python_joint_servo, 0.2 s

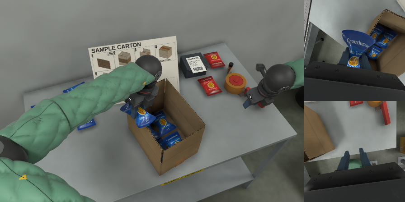R joints 90 54 -110 125 -117 69 78, 660 -218 280, 25 0 -97, 0 -100 0, 31. L joints 93 40 -109 102 -95 85 82, 769 205 301, -5 21 -98, 34 -92 -21, 29. Torso joints 860. Base. Camera 240 385 1110, 55 -25 -80, -39 -92 2
right.servo_j([1.574, 0.942, -1.929, 2.174, -2.049, 1.213, 1.355])
right.gripper.move(0.031)
left.servo_j([1.622, 0.698, -1.902, 1.776, -1.660, 1.476, 1.437])
left.gripper.move(0.029)
torso.move(0.860)
base.move(0.000, 0.000, 0.000)

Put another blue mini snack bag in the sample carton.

right.servo_j([1.568, 0.939, -1.931, 2.171, -2.058, 1.207, 1.358])
left.servo_j([1.611, 0.646, -1.898, 1.804, -1.662, 1.485, 1.438])
left.gripper.move(0.028)
torso.move(0.867)
